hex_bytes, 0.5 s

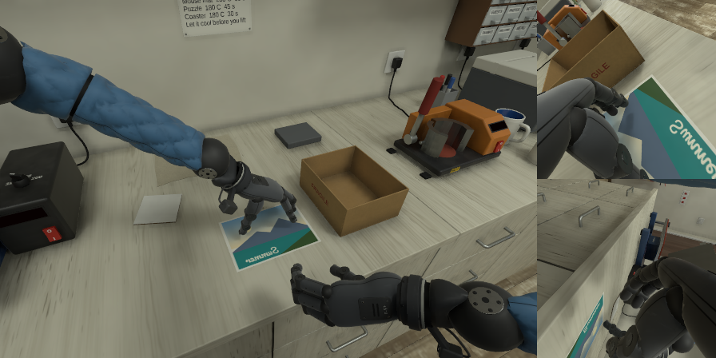R 86 427 253, -35 47 81, -92 0 -40, 50, tips 16 13 123, 27 80 124, 6 80 124, -16 81 121. L -2 475 425, 0 100 0, -92 0 -39, 96, tips 17 13 122, 29 -106 123, 6 -107 125, -18 -107 121. Camera 506, 0 63 77, 100 0 0

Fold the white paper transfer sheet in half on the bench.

8008008008008008007AD8008008008008008008008008008008008007FA80F8D5800800800000800800800800800800800800800800800800
